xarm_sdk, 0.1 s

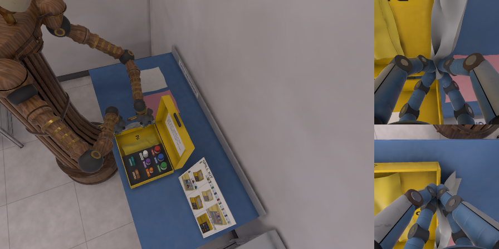R 408 -97 911, -3 6 -100, 30 95 5, 5, tips 0 -10 183, 9 2 183, 2 14 181, -10 0 184. L 606 10 907, 12 16 -98, -95 31 -7, 9, tips 0 16 176, 13 -1 175, 1 -13 176, -14 1 176. Base. Camera 793 -830 2392, 6 50 -86, 99 7 11
right.set_servo_cartesian([408.0, -97.0, 910.6, 177.1, -2.9, 162.5])
right.set_gripper_position(20)
right.move_thumb(0.0, -9.9, 182.8)
right.move_index(8.9, 1.5, 183.3)
right.move_middle(1.7, 14.3, 180.7)
right.move_ring(-10.2, 0.1, 183.8)
left.set_servo_cartesian([606.0, 10.1, 907.1, -176.1, 10.9, -107.6])
left.set_gripper_position(41)
left.move_thumb(0.0, 15.7, 176.2)
left.move_index(13.2, -0.6, 175.3)
left.move_middle(1.0, -13.3, 175.9)
left.move_ring(-13.7, 0.5, 175.8)
base.move(0.0, 0.0, 0.0)

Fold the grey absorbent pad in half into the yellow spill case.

right.set_servo_cartesian([417.5, -115.6, 902.0, 176.6, -3.8, 162.5])
right.set_gripper_position(0)
right.move_thumb(0.0, 4.0, 175.5)
right.move_index(-7.4, 0.2, 174.6)
right.move_middle(0.4, 0.5, 173.0)
right.move_ring(7.7, 0.4, 174.9)
left.set_servo_cartesian([615.7, -8.5, 898.3, -175.9, 11.6, -107.6])
left.set_gripper_position(0)
left.move_thumb(0.0, 14.1, 175.3)
left.move_index(11.6, -0.5, 174.4)
left.move_middle(0.5, -10.6, 174.6)
left.move_ring(-11.0, -0.5, 174.6)
base.move(-0.1, 0.0, 0.0)
